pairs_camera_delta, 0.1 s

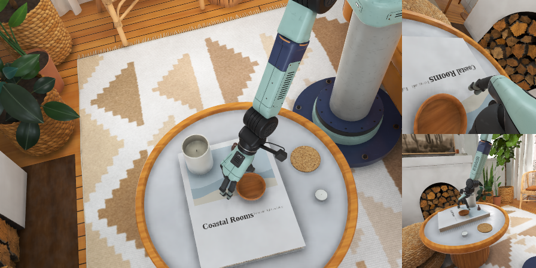R 122 151 1205, 13 51 85, -71 64 -28, 96, tips 15 -12 123, 24 105 124, 6 106 125, -10 40 66, -22 39 60. Camera 1581, -13 -52 -85

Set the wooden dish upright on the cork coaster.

position x=+2 y=+2 z=+2 rotation rx=-0.2 ry=+0.2 rz=-0.1 thumb thumb_x=+0 thumb_y=+0 thumb_z=+0 index index_x=+0 index_y=+0 index_z=+0 middle middle_x=-1 middle_y=+0 middle_z=+0 ring ring_x=+0 ring_y=+0 ring_z=+0 little little_x=+0 little_y=+0 little_z=+0
